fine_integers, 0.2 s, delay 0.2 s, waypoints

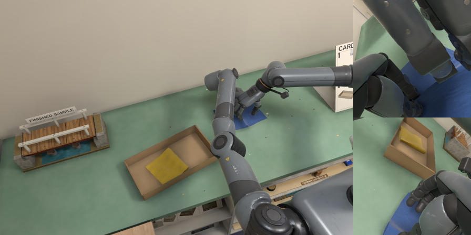R 572 -49 85, 0 0 -100, 11 99 0, 43, tips 17 16 124, 26 76 125, 6 76 124, -15 77 121. L 671 -61 19, 0 -1 -100, 11 99 -1, 0, tips 16 -35 125, 24 -51 125, 6 -52 126, -13 -48 121. Camera -50 464 1027, 60 -19 -77, -38 -92 -7
57163,-4926,8454,-1703,-31349,54,4335,1683,1642,12384,2621,7628,12480,560,7626,12421,-1529,7721,12098,67102,-6079,1871,1695,31335,-118,0,1604,-3504,12475,2377,-5058,12496,560,-5161,12568,-1265,-4799,12111

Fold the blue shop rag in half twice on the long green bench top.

57130,-4899,8488,-1704,-31353,58,4317,1669,1652,12382,2611,7622,12482,560,7593,12370,-1543,7779,12093,66779,-5939,3559,1577,30600,-79,0,1907,-5613,11790,2276,-3937,12079,560,-4395,12166,-1309,-4788,12113
